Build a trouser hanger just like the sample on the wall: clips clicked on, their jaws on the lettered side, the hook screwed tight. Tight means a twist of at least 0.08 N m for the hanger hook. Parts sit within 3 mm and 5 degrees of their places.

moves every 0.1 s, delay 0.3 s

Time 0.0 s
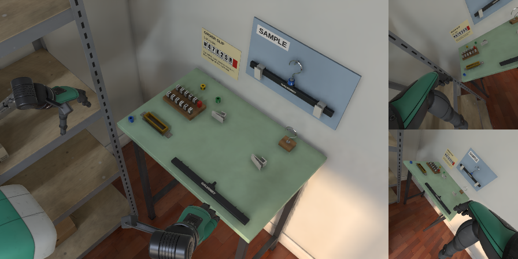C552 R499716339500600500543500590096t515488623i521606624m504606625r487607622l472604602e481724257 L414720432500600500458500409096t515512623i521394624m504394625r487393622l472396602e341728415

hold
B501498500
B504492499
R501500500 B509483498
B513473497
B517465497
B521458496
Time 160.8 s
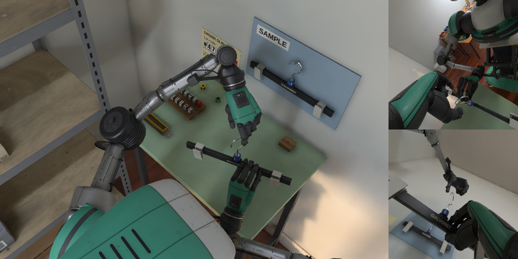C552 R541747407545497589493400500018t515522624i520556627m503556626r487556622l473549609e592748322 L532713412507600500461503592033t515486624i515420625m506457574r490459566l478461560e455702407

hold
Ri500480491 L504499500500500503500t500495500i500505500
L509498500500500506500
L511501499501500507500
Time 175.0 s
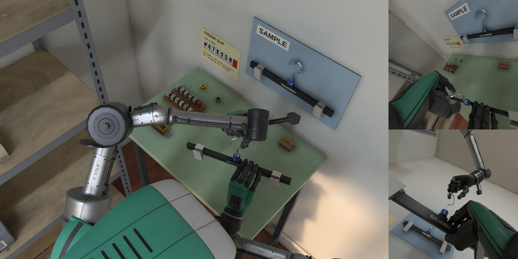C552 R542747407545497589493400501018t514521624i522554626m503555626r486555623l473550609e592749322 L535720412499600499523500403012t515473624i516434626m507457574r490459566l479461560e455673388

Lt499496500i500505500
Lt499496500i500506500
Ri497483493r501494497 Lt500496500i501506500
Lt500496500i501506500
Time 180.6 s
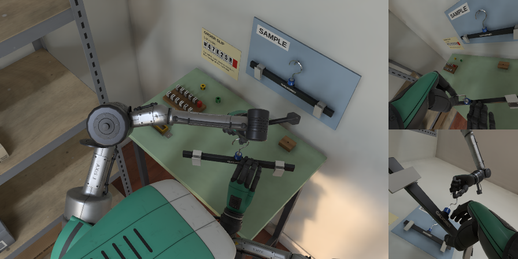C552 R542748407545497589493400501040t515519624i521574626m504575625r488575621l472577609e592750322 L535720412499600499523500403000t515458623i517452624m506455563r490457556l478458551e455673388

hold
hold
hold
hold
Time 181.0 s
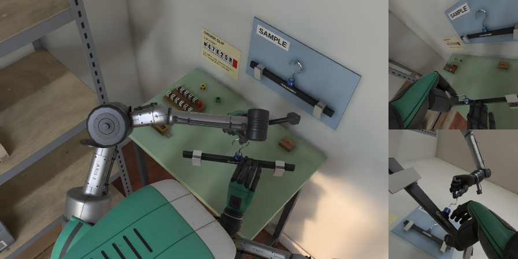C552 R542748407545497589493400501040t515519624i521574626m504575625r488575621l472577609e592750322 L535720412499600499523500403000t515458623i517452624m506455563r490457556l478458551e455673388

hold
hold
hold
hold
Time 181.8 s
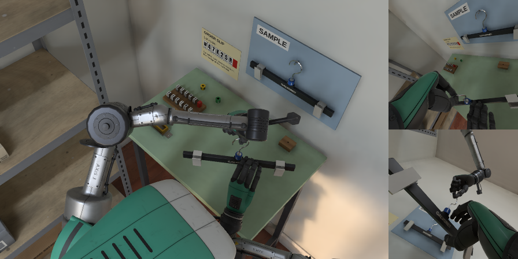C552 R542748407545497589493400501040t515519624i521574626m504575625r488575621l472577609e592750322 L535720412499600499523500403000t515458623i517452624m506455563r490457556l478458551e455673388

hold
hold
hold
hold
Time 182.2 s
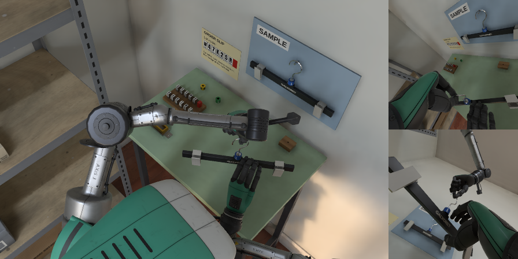C552 R542748407545497589493400501040t515519624i521574626m504575625r488575621l472577609e592750322 L535720412499600499523500403000t515458623i517452624m506455563r490457556l478458551e455673388

hold
hold
hold
hold
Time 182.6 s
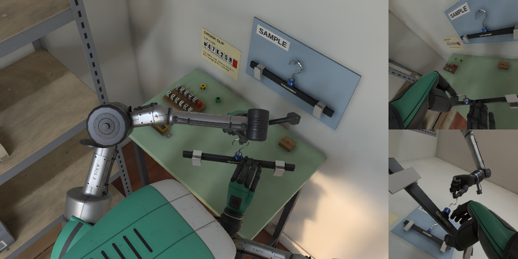C552 R542748407545497589493400501040t515519624i521574626m504575625r488575621l472577609e592750322 L535720412499600499523500403000t515458623i517452624m506455563r490457556l478458551e455673388

hold
hold
hold
hold
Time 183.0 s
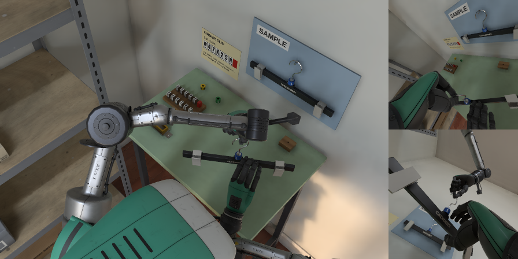C552 R542748407545497589493400501040t515519624i521574626m504575625r488575621l472577609e592750322 L535720412499600499523500403000t515458623i517452624m506455563r490457556l478458551e455673388

R501500500500497500500t500502500i500498500m500499500r500498500l500498500
R502500500500493500500t501510499i500494499m500497500
R503499500501488501500t500502500i500498500m500499500
R505499501501485501500t501511498i500493499m500496499
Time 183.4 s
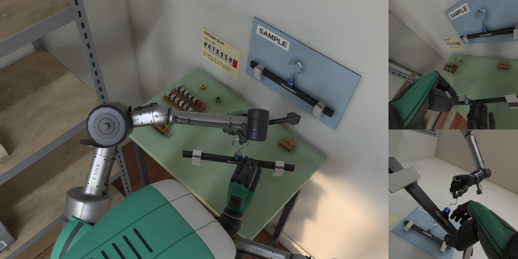C552 R542748407545498589493400501040t515519624i521574626m504575625r488575621l472577609e592750322 L535720412499600499523500403000t515458623i517452624m506455563r490457556l478458551e455673388

R506499502501483501500t499497500i500502500m500499500
R505499502501483501500i500502500e512484484
R504499501501486501500t499494501e509486489
R503499501500490500500
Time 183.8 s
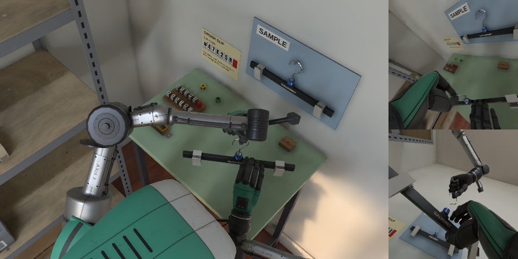C552 R543748408529497596494400499028t516527623i521569625m504572625r488573621l472575609e596747317 L535720412499600499523500403000t515458623i517452624m506455563r490457556l478458551e455673388

R501500501500495500500 L499500500
hold
hold
R500500500500500500500
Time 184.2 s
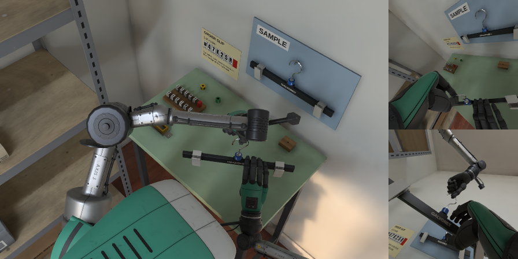C552 R543748409511497599495400497035t515522624i521572625m504572625r488573621l472575609e600742312 L535720412499600499523500403000t515458623i517452624m506455563r490457556l478458551e455673388

hold
hold
hold
hold
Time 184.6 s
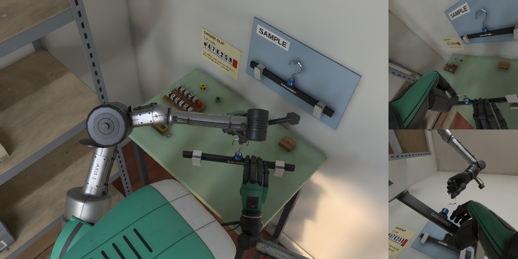C552 R543748409511496599496400497035t515522624i521572625m504572625r488573621l472575609e600741312 L535720412499600499523500403000t515458623i517452624m506455563r490457556l478458551e455673388

hold
hold
Lt505488495i502509496
hold
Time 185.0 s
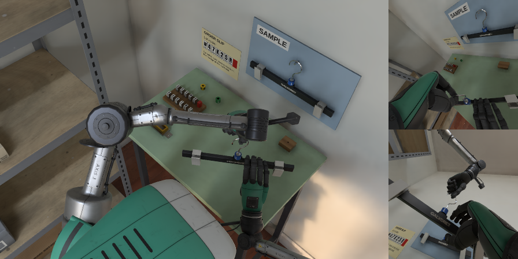C552 R543748409511496599496400497035t515522624i521572625m504572625r488573621l472575609e600741312 L535720412499600499523500403000t515458623i517452624m506455563r490457556l478458551e455673388

hold
Lt503489496i501511495
hold
hold
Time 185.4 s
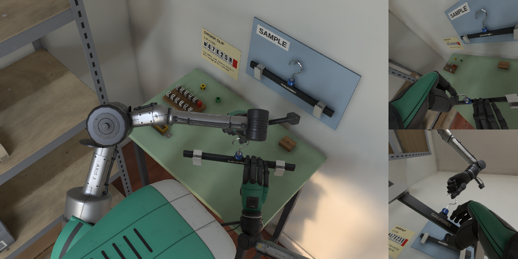C552 R543748409511496599496400497035t515522624i521572625m504572625r488573621l472575609e600741312 L535720412499600499523500403000t517457623i519452624m506455563r490457556l478458551e455673388

hold
hold
hold
hold
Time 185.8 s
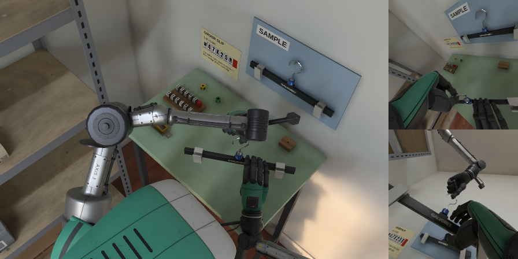C552 R543748409511496599496400497035t515522624i521572625m504572625r488573621l472575609e600741312 L535720412499600499523500403000t517457623i520452624m506455563r490457556l478458551e455673388

hold
hold
hold
hold
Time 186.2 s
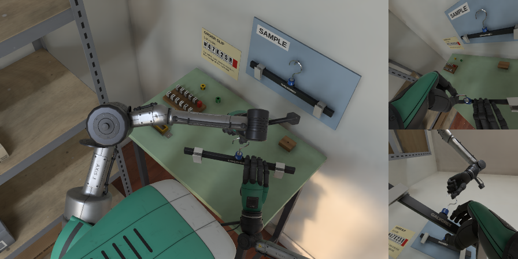C552 R543748409511496599496400497035t515522624i521572625m504572625r488573621l472575609e600741312 L535720412499600499523500403000t517457623i520452624m506455563r490457556l478458551e455673388

hold
hold
hold
hold
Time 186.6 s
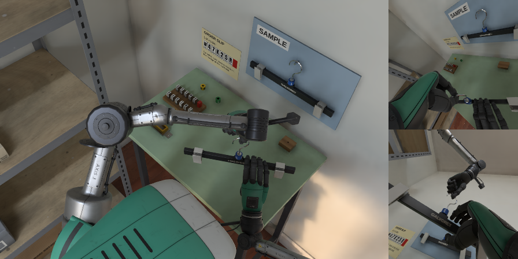C552 R543748409511496599496400497035t515522624i521572625m504572625r488573621l472575609e600741312 L535720412499600499523500403000t517457623i520452624m506455563r490457556l478458551e455673388

hold
hold
hold
hold
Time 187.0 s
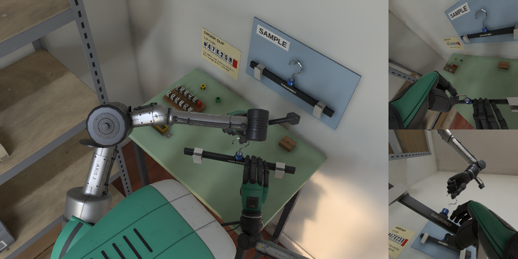C552 R543748409511496599496400497035t515522624i521572625m504572625r488573621l472575609e600741312 L535720412499600499523500403000t517457623i520452624m506455563r490457556l478458551e455673388

Lt504489496
hold
R500499499500502500500t500502500i500499500r500498500l500497500
R500499499501504499500t501511498i500495499m500497499
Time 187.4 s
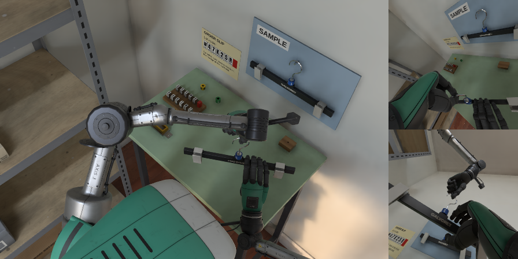C552 R543748409511496599496400497035t515522624i521572625m504572625r488573621l472575609e600741312 L535720412499600499523500403000t517457623i520452624m506455563r490457556l478458551e455673388

R499499499501505499500t500503500i500499500m500499500
R499499499501505499500t501510498i500495499m500497499
Rt500496501i500501501m500500501
Rt500496501
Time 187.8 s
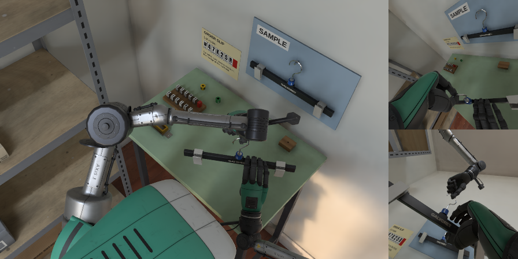C552 R544748409514495599495400496028t515527624i521569625m504570625r488571621l472572609e599742312 L535720412499600499523500403000t517457623i520452624m506455563r490457556l478458551e455673388

Rt500494501
R500500500500501500500t500499500i500495500m500495500r500496500l500495500
Ri500494500
R500500500500500500500i500494500m500494500r500496500l500494500
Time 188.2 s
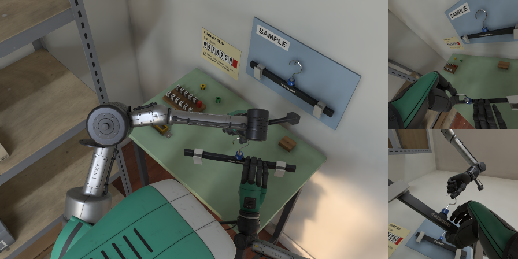C552 R544748409518495598494400496031t515524624i521570626m504570626r488571621l472572609e599743313 L535720412499600499523500403000t517457623i520452624m506455563r490457556l478458551e455673388

Ri500494500m500495500r500496500l501494500
Ri500494500m500495500r500496500l501494500
Rm500494500r500496500l500494500
Ri500499499m500494499r500496500l500494500
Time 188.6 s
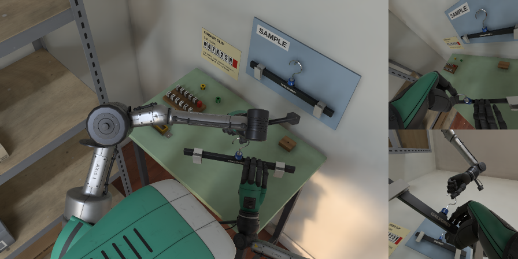C552 R544748409518495598494400496025t515524624i521564626m504564626r488567621l472566609e599743313 L535720412499600499523500403000t517457623i520452624m506455563r490457556l478458551e455673388

Rt500505499i500495498m500498499r500493500l500495500
Rt501516497i500490497m500497498r500492500
Rt502524493i499486495m500495497
Rt502526492i499485495m500493497r500496499
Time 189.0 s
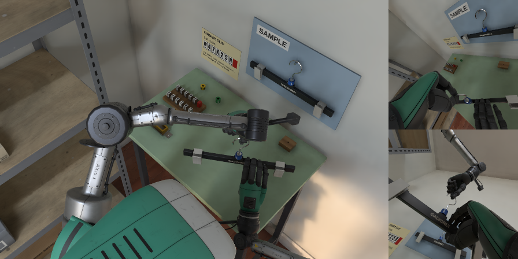C552 R544748409518495598494400496022t515524624i521561626m504560626r488562621l472559610e599743313 L535720412499600499523500403000t517458623i520452624m506455563r490457556l478458551e455673388

Rt502526491i499483494m501492496r501494498l500498500
Rm501492497
hold
hold
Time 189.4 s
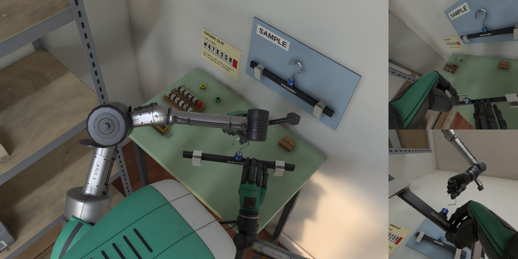C552 R544748409518495598494400496019t515526624i521560626m504560625r487559623l473556609e599743313 L535720412499600499523500403000t518458623i520452624m506455563r490457556l478458551e455673388

hold
Lt502494498i499506497
Lt499500500i500501500
Lt500501500i500499500
Lt500501500i501499500
Lt501501499i501499499
Lt501502500i501498500
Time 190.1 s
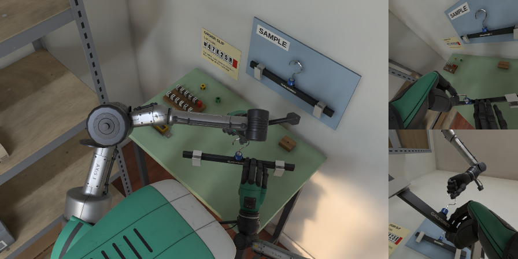C552 R544748409518495598494400496018t516526624i522559626m504559626r488558622l473555609e599743313 L535720412499600499523500403000t517458624i519451625m506455563r490457556l478458551e455673388

Lt499510500i499488500m500501504r500502504l500501501
Lt498514501i497484501m500500506r500501503l501502505
Lt498510501i496487501m500500506r500502507l500501504
Lm500500506r500500504l500501503
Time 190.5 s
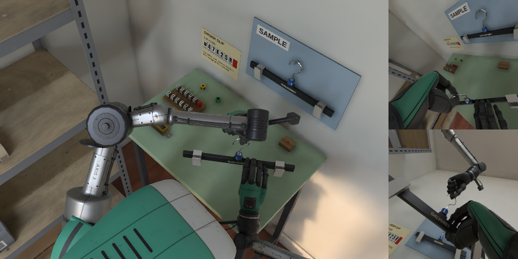C552 R544748409518495598494400496018t516526624i522559626m504559626r488558622l473555609e599743313 L535720412499600499523500403000t517461623i520449624m506455563r490457556l478458551e455673388

Li498499500m500501505r500500504l500500502
Li499500500m500501504r500500502
Ri498485494m500494497r501494497 Li499500500r500500502l500500502
hold
